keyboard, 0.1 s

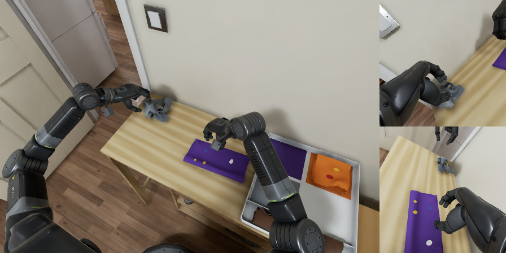R 58 671 407, -3 100 -3, -60 1 80, 42, tips 15 18 124, 24 75 125, 6 75 126, -10 40 66, -22 40 59. L -219 621 559, 31 94 16, -71 34 -62, 33, tips 15 -23 124, 24 -71 125, 6 -71 125, -10 -40 66, -21 -39 59. Base. Camera 1613, -4 81 58, 100 5 0

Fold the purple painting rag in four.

R> a11 f5 w3 q4 l1 L> x1
